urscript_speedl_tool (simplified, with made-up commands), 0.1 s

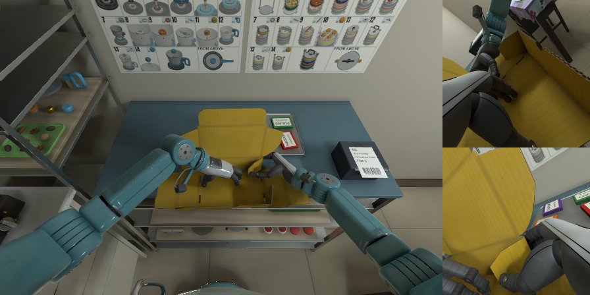R 104 591 378, -95 30 -2, -2 0 100, 29, tips 16 24 124, 21 68 125, 4 67 126. L -2 606 328, 0 100 8, -99 1 -10, 90, tips 15 6 124, 21 -99 125, 4 -100 125. Base. Head 0 52. Camera 622, 0 79 62, 100 0 0

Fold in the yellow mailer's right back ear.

right: speedl(in_tool([0.002, 0.000, 0.008, 0.00, 0.00, 0.00]), a=5)
right: rq_move(210)
right: set_thumb([0.001, 0.041, -0.005])
right: set_index([0.000, -0.022, -0.005])
right: set_middle([0.005, -0.010, 0.000])
left: speedl(in_tool([0.000, 0.000, 0.000, 0.00, 0.00, 0.00]), a=5)
left: rq_move(23)
left: set_thumb([0.000, 0.000, 0.000])
left: set_index([0.000, 0.000, 0.000])
left: set_middle([0.000, 0.000, 0.000])
set_base([0.000, 0.000, 0.00])
set_head([0.00, 0.00])
